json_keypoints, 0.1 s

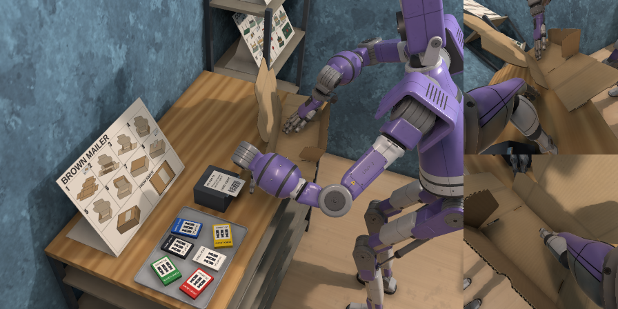R 392 -58 845, -30 -12 -95, 86 38 -32, 30, tips 55 104 74, 27 144 97, 4 154 102, -18 145 97. L 490 279 854, 0 0 -100, -22 97 0, 96, tips 15 12 123, 21 -106 124, 4 -106 125, -13 -106 122. Base. Camera 67 1389 2067, 30 -66 -68, -91 -41 0
{"right": {"points": [428.0, -44.1, 958.7, 370.2, -68.0, 853.3, 413.4, -48.8, 837.1], "thumb": [54.9, 103.7, 74.1], "index": [27.0, 143.9, 96.8], "middle": [4.4, 153.5, 101.8], "ring": [-17.7, 145.3, 97.1]}, "left": {"points": [490.4, 278.7, 973.8, 477.0, 335.2, 853.8, 503.0, 222.2, 853.7], "thumb": [14.9, 12.3, 122.9], "index": [21.2, -106.3, 124.0], "middle": [3.5, -106.2, 125.0], "ring": [-12.6, -106.4, 121.7]}, "base": [0.0, 0.0, 0.000]}

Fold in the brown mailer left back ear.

{"right": {"points": [430.7, -43.5, 941.9, 369.6, -68.3, 840.2, 398.5, -55.2, 825.6], "thumb": [55.0, 103.7, 74.1], "index": [26.2, 143.6, 97.1], "middle": [6.3, 129.5, 121.8], "ring": [-17.8, 145.6, 96.8]}, "left": {"points": [502.1, 264.2, 971.7, 489.0, 320.9, 851.8, 515.1, 207.9, 851.7], "thumb": [14.8, 12.3, 123.3], "index": [21.1, -106.5, 124.2], "middle": [3.5, -106.1, 125.0]}}
